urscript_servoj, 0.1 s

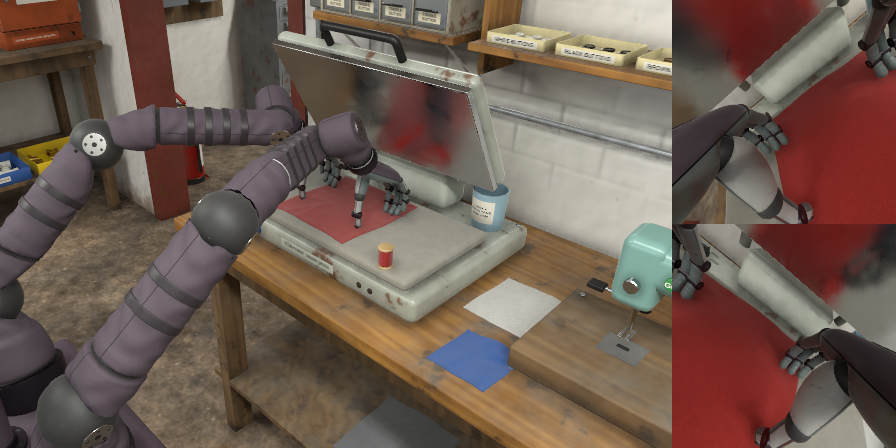R joints -2 38 24 70 -56 53 39, 767 -142 860, 0 0 -100, 100 -2 0, 80, tips 15 -6 140, 21 90 141, 4 89 140, -12 90 136, -28 93 121. L joints -22 44 4 61 -43 52 37, 771 42 862, 0 0 -100, -100 2 0, 80, tips 15 6 139, 21 -89 141, 4 -89 141, -12 -90 136, -27 -93 121. Torso joints 243. Camera -121 -931 1498, 61 62 -49, 71 -70 0
servoj([-0.0380, 0.6677, 0.4251, 1.2227, -0.9719, 0.9273, 0.6743]) # right
rq_move(75) # right
set_thumb([0.015, -0.006, 0.140]) # right
set_index([0.021, 0.090, 0.141]) # right
set_middle([0.004, 0.089, 0.140]) # right
set_ring([-0.012, 0.090, 0.136]) # right
set_little([-0.028, 0.093, 0.121]) # right
servoj([-0.3922, 0.7729, 0.0699, 1.0731, -0.7456, 0.9072, 0.6467]) # left
rq_move(76) # left
set_thumb([0.015, 0.006, 0.139]) # left
set_index([0.021, -0.089, 0.141]) # left
set_middle([0.004, -0.089, 0.141]) # left
set_ring([-0.012, -0.090, 0.136]) # left
set_little([-0.027, -0.093, 0.121]) # left
set_torso([0.243])

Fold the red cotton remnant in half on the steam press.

servoj([-0.0374, 0.6690, 0.4217, 1.2289, -0.9740, 0.9195, 0.6793]) # right
set_thumb([0.015, -0.005, 0.139]) # right
set_middle([0.004, 0.090, 0.141]) # right
set_ring([-0.013, 0.090, 0.136]) # right
servoj([-0.3910, 0.7738, 0.0672, 1.0794, -0.7464, 0.9004, 0.6501]) # left
set_index([0.021, -0.090, 0.141]) # left
set_little([-0.028, -0.093, 0.121]) # left
